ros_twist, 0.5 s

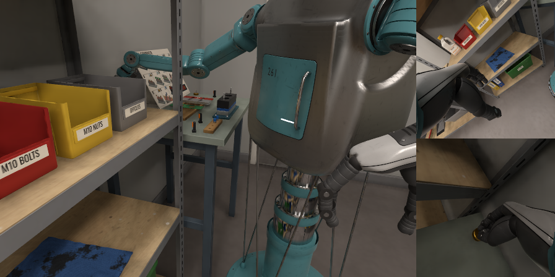R 507 -634 902, 0 0 -100, 98 -20 0, 0, tips 15 38 124, 24 54 126, 6 52 125. L 289 378 1003, 0 0 -100, -80 60 0, 70, tips 15 -4 124, 21 -89 125, 4 -89 125. Base. Camera 585 536 1210, -39 -84 -37, -91 41 3

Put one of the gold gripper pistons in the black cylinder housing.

right_twist: {linear: {x: -0.061, y: 0.011, z: 0.070}, angular: {x: 0.00, y: 0.00, z: 0.00}}
right_gripper: {position: 0.001}
right_thumb: {thumb_x: 0.000, thumb_y: 0.000, thumb_z: 0.000}
right_index: {index_x: 0.000, index_y: 0.000, index_z: 0.000}
right_middle: {middle_x: 0.000, middle_y: 0.000, middle_z: 0.000}
left_twist: {linear: {x: 0.000, y: 0.000, z: 0.000}, angular: {x: 0.00, y: 0.00, z: 0.00}}
left_gripper: {position: 0.070}
left_thumb: {thumb_x: 0.000, thumb_y: 0.000, thumb_z: 0.000}
left_index: {index_x: 0.000, index_y: 0.000, index_z: 0.000}
left_middle: {middle_x: 0.000, middle_y: 0.000, middle_z: 0.000}
cmd_vel: {linear: {x: 0.000, y: 0.000}, angular: {z: 0.000}}
